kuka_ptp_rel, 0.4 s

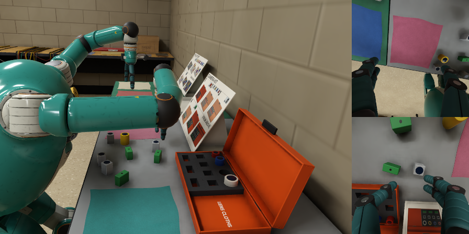R joints 117 35 -65 93 90 -99 -4, 485 26 96, 0 -1 -100, 5 100 -1, 56, tips 0 -37 146, 12 36 147, -12 36 147. L joints 127 102 -69 118 -63 105 -41, 401 328 231, -1 0 -100, 0 -100 0, 126, tips 0 75 145, 12 -74 147, -12 -74 147. Torso joints 339. Base. Camera 250 -939 518, 27 90 -34, 96 -27 5

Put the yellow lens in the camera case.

R: PTP_REL {A1 1.75, A2 -6.56, A3 -0.45, A4 3.53, A5 0.40, A6 0.15, A7 8.96}
R: GRIP(56.5)
L: PTP_REL {A1 -0.06, A2 0.01, A3 -0.04, A4 0.03, A5 -0.03, A6 -0.07, A7 -0.01}
